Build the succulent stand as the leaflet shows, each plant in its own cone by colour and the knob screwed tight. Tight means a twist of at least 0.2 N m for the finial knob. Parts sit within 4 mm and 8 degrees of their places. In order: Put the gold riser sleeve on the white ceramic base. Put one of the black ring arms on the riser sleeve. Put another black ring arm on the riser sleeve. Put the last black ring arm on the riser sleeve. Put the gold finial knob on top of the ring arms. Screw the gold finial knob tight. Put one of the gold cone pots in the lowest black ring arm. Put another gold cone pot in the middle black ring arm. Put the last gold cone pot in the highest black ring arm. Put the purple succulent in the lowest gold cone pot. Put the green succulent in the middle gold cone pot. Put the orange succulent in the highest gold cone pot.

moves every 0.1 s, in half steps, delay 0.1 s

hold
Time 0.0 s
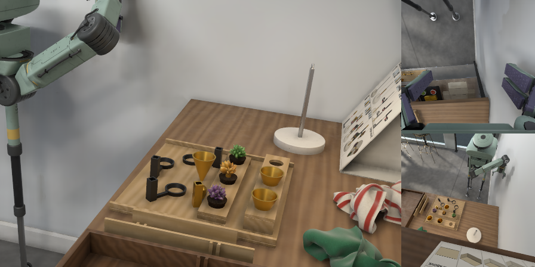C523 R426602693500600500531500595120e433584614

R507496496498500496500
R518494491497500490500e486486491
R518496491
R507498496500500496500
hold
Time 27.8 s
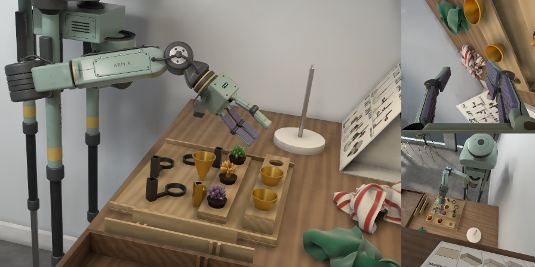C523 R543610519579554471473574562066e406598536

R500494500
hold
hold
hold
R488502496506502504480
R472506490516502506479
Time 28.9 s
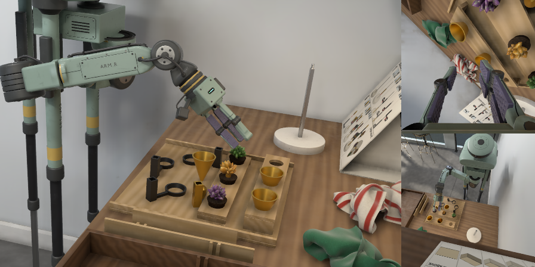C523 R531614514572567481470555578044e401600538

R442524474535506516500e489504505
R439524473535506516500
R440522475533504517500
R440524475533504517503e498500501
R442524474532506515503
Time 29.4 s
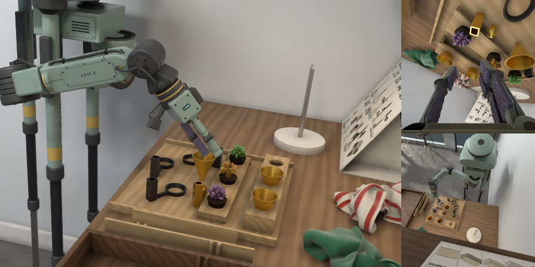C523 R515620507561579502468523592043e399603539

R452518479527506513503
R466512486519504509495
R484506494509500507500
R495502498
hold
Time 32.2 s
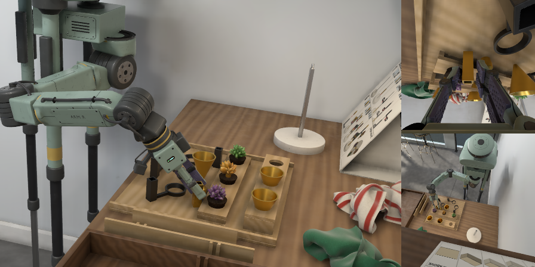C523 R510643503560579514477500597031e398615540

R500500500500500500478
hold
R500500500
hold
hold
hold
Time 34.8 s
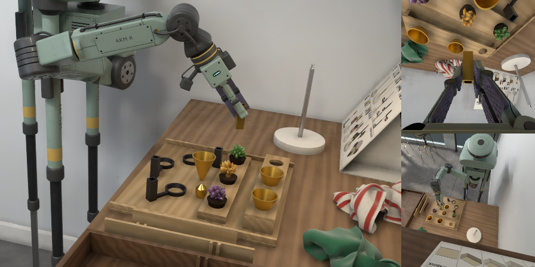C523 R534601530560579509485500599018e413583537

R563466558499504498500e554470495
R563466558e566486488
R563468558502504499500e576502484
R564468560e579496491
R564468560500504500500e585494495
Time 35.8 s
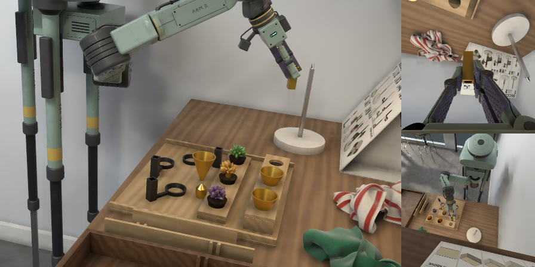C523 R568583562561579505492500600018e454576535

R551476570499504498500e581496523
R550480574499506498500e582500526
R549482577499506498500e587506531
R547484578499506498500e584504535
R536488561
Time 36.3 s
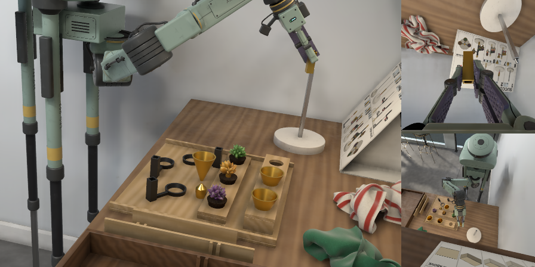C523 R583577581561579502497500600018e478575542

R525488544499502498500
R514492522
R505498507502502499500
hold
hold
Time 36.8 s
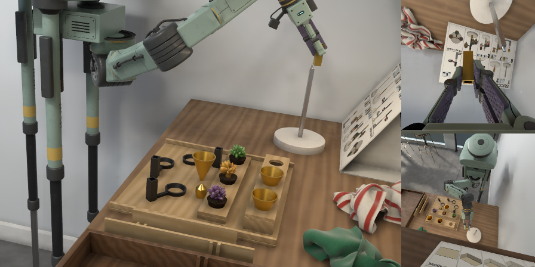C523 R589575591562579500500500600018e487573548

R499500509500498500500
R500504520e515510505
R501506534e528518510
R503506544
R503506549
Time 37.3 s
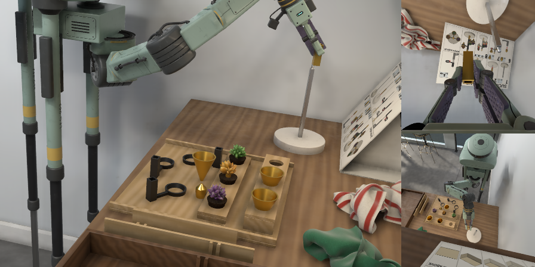C523 R589576595562579501499500600018e490576549

R503504549
R505504548500498500500
R504504546
R503504538500498500500
R503502527
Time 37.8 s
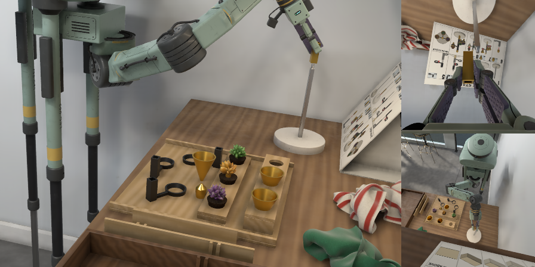C523 R590577608561579501498500600018e496575554

R502500514
hold
hold
hold
R501502502499500498500
R503506503
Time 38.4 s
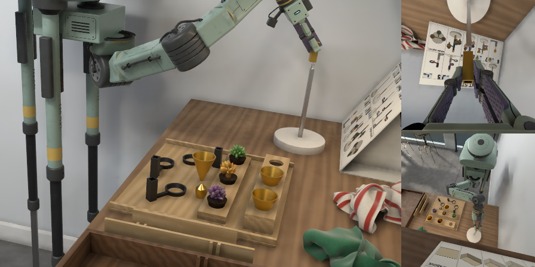C523 R590578612561579501498500600018e498574555

R503514501
R503518501
R501516502e496502495
R500512500
hold
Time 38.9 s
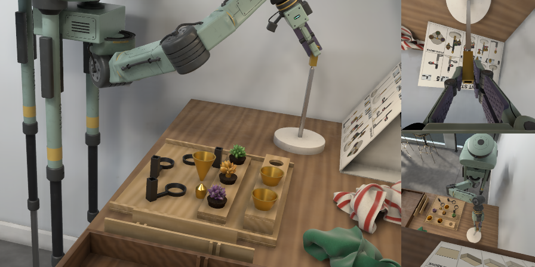C523 R591581612562578501498500600018e498576554

hold
hold
R500502500
R500506500
R500508500
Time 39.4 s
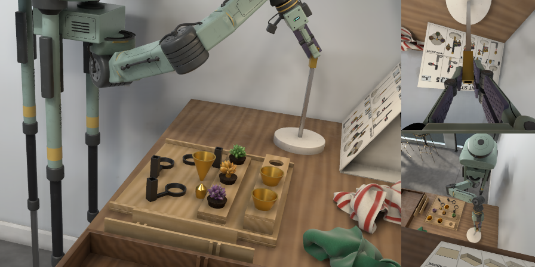C523 R591582612562578501498500600018e497576554

R498508501
R498506501
R500508500
R500508500
hold
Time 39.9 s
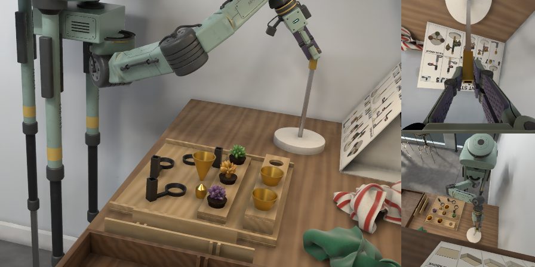C523 R591584612563578501498500600018e497577553

hold
hold
R497504499
R497510499
R497520499
R497524499
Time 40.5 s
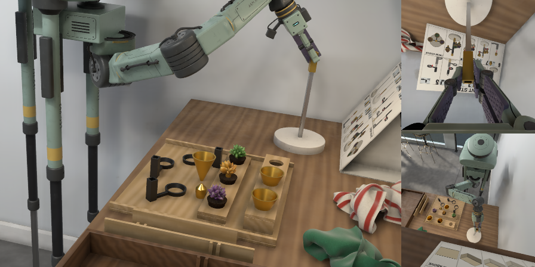C523 R591586612563578501498500600018e497578553

R497526499
R496526500
R496526500
R496526500
R496528502e498506494
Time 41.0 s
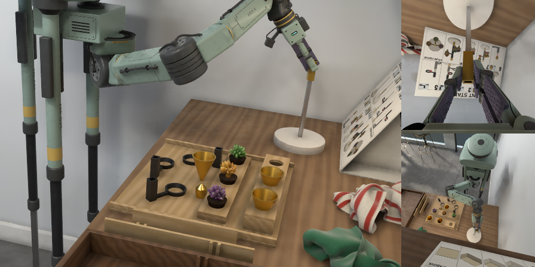C523 R591593612563578501498500600018e497582551

R498530501
R496528500
R496528500
R496526500
R496526500
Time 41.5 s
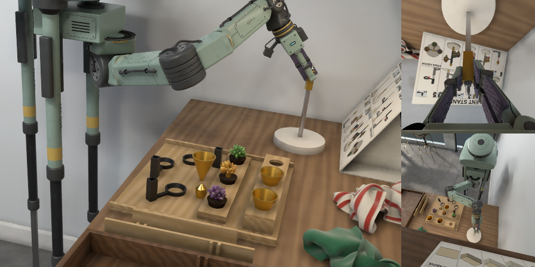C523 R591600612562578501498500600018e497585549

R496528500
R496528500
R496528500e496508495
R496528500
R496522500
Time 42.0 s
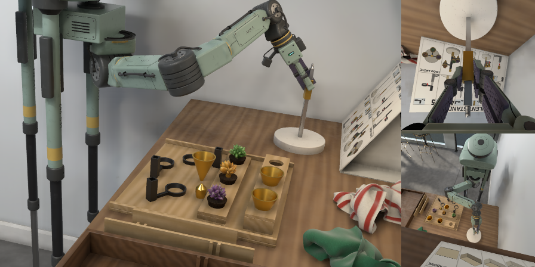C523 R591608612562578501498500600018e496589548

R497516499501502502500
hold
hold
hold
R496506502
R496512502
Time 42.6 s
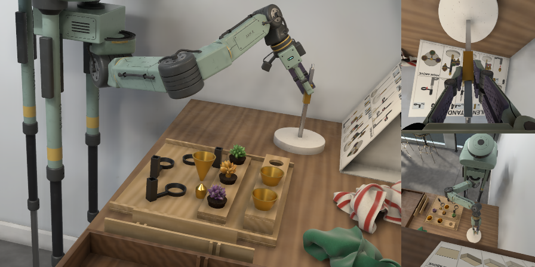C523 R591610612562579501498500600018e496590547

R496520502
R496524502
R496528502
R496528502
R496528502e496510495
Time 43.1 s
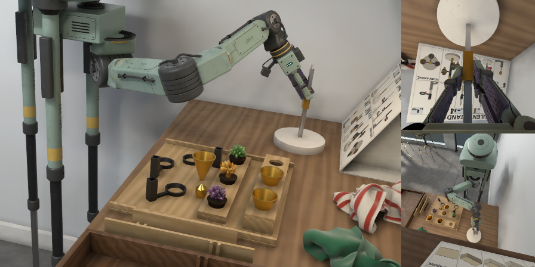C523 R591615612562579501498500600018e496593547

R496528500
R496526500
R496528500
R496528500
R494528502
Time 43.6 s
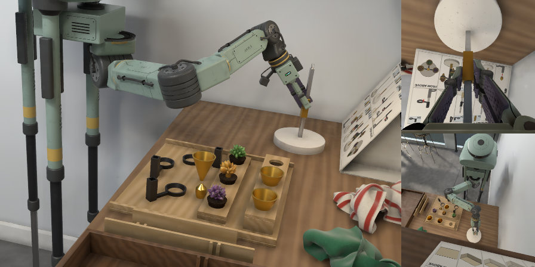C523 R591623612562579501498500600018e496597546

R494528502
R494528502e496508495
R494528500
R494528500
R496530500
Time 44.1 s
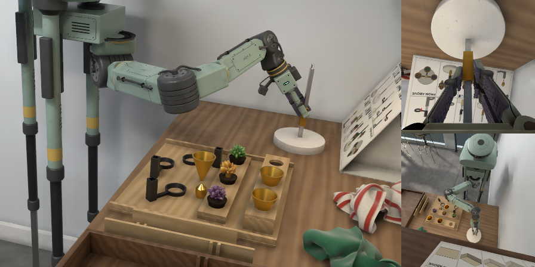C523 R591630612562578501498500600018e495600545

R496528500
R496528500
R496528502
R494524500
R494514500
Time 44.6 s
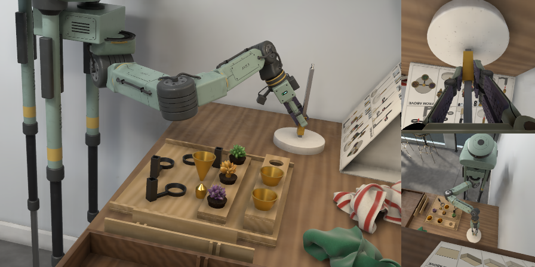C523 R591637612562579501498500600018e495605544

R494508500
hold
hold
R496504500
R496506500
hold
R496508500
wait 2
R496510500499498503522
hold
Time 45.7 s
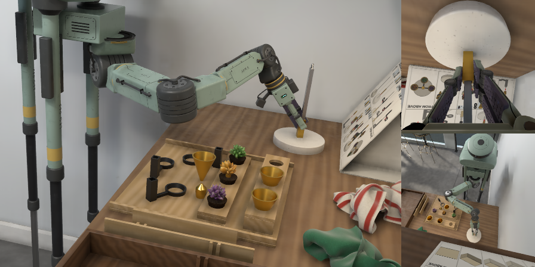C523 R591639612562578501498500600018e495606544

R497508499
Re497492497
hold
hold
hold
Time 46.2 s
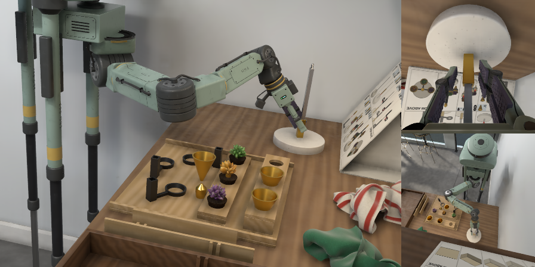C523 R590640612561579501497500600041e495605544

hold
R491494499
R480490500500500500503
R468484500
R458480498500500500504
R454478498
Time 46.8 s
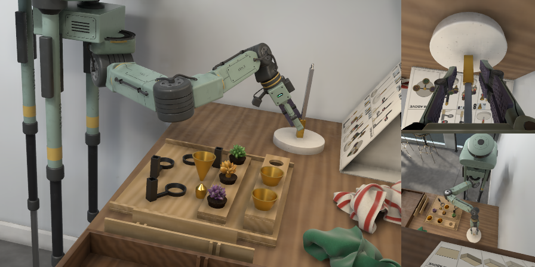C523 R586638612561579501497500600043e492604542

R456480499e475486487
R463482500
R474488500
R487494499
hold
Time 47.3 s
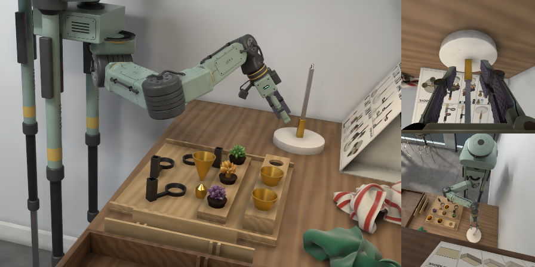C523 R576633612561579501497500600045e487602539

hold
R500500500
R497498499500502500500
R485492489
R468486476501504502500
R446478459500508506500
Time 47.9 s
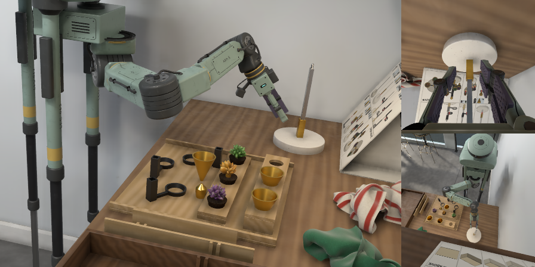C523 R573632610561579501499500600045e485602538

R434470450500510506500e437482474
R427468444500510506500
R426468442501510508500
R427470444499510509500
R429472445499510509500e426490483
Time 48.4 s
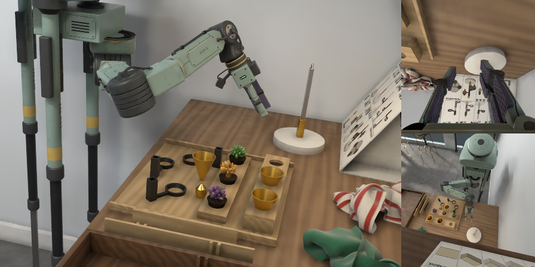C523 R555624596557582496507500600045e468599532

R429480443501508508500
R430488440500508506500
R428498437500508506500e410520492
R431502438500508506500
R430504436500506504500
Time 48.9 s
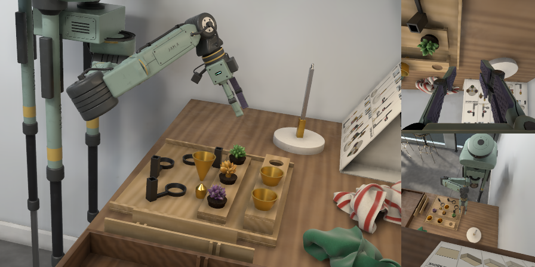C523 R536620581552585493515500599045e446601528

R431504433500506504500
R430504431500508504500e410534512
R429504432500508504500
R430504436502508504500
R428506437502508506503e416534528
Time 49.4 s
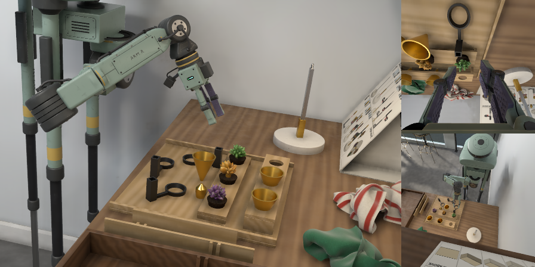C523 R517621563549587490521500598045e421612530

R424510443500506504503
R420518449499506503495e395520550
R419522451500508500500e397520560
R421520455500508500491
R435516464e458556539
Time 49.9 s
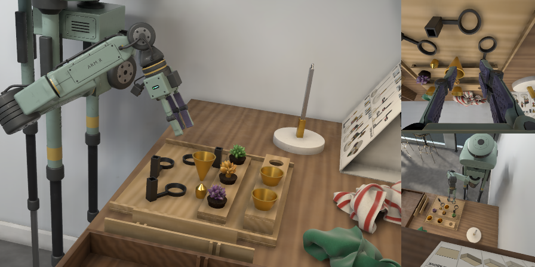C523 R496625548547587487527500596039e396620541

R454512473499504503500e489554520
R477506486
hold
hold
hold
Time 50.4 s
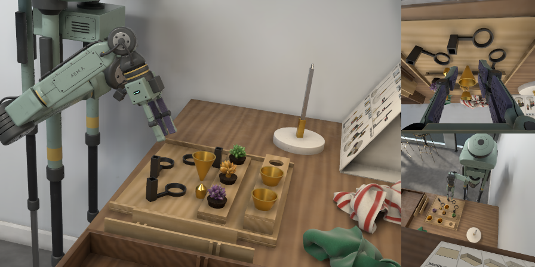C523 R487627544546588486529500596039e390631548

hold
Re506508498
Re525528492
Re542546487
Re552552485
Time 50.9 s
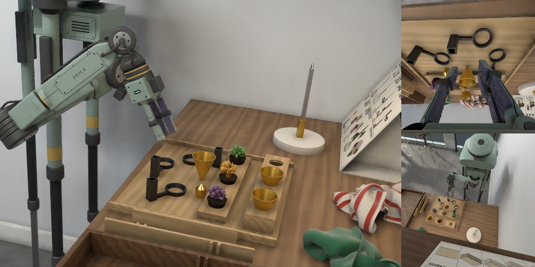C523 R488627544546588486529500596039e392633547

Re557550485
R499504498500500500500e544542492
R491508493499500498500
R481514486498500496500e481526523
R473520477498500494500
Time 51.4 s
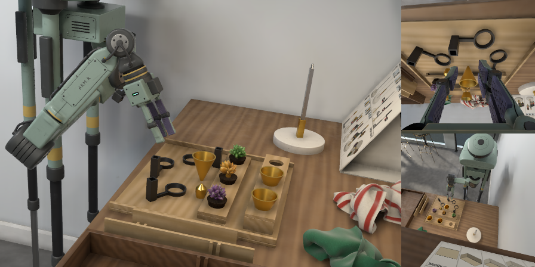C523 R486628543547587486529500596039e403645545

R473526472498500494500e470542543
R479530474500500494500
R488538481500500494500
R502544488498500494500e515562537
R511546495497500497500e528564532
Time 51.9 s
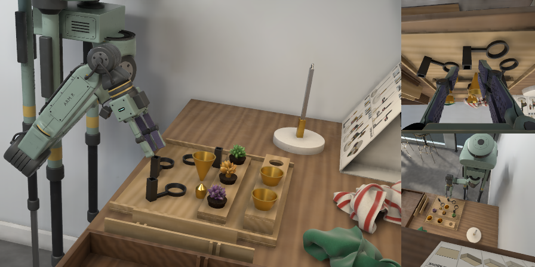C523 R481636537552584485529499596039e397657555

R512536497498502496500
R510526498
hold
hold
hold
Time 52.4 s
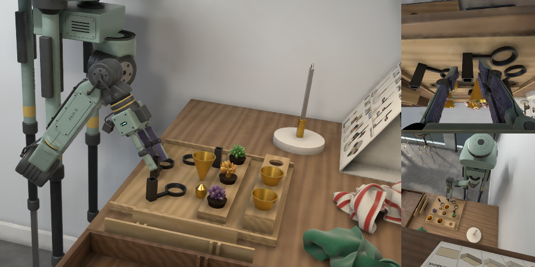C523 R484643536554583484530499595039e402668561

R500500500500500500471
hold
hold
hold
hold
hold
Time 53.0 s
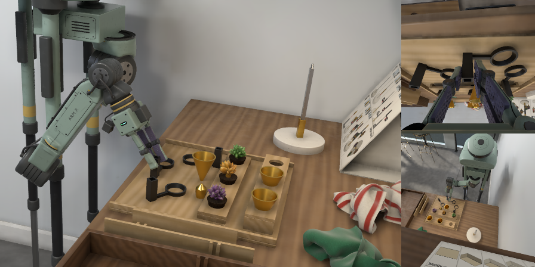C523 R483643536554583484530499595019e402668561

hold
hold
hold
hold
hold
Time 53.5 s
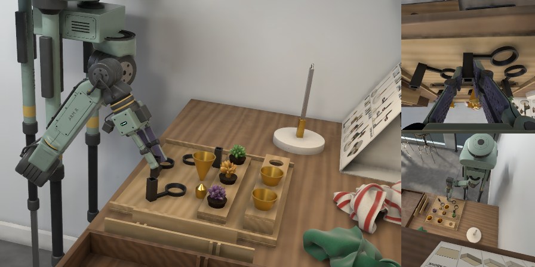C523 R483643536554583484530499595018e402668561

hold
R502482499e485474485
R504460498e477448466
R511436500498498501500e470414449
R524424501e465384443
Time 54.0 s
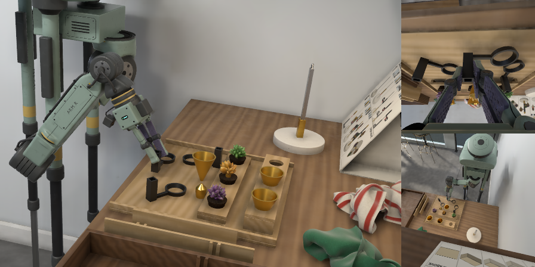C523 R484638536554583484530500596018e400662558

R540424503501496502500e466362445
R552428506502494504500e481354449
R560434508501494502500e513380453
R562434509501494502500
R563440517501492502500
